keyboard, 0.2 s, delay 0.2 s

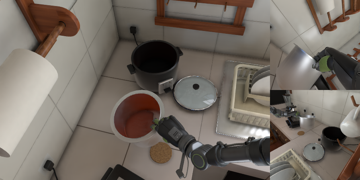R 0 842 438, -37 74 56, -60 -65 47, 1, tips 13 48 111, 25 66 113, 6 65 114, -12 48 56, -26 46 51. Camera 1979, -8 80 59, 100 10 0

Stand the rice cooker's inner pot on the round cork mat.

> d22 f22 s19 x1
